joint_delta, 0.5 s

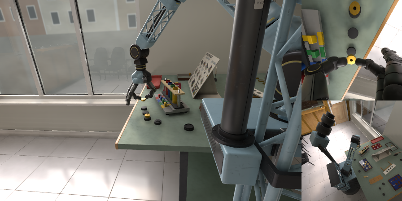R joints -36 42 15 97 -15 43 -49, 532 514 70, 0 0 -100, -31 95 0, 20, tips 0 -24 158, 30 95 176, 0 20 161, -30 95 176. Torso joints 530. Base. Camera -405 337 441, 92 13 -38, 12 -99 -5

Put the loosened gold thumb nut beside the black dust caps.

R501509500500500490502485t500506497i500500500m500490495r500500500 B500500500
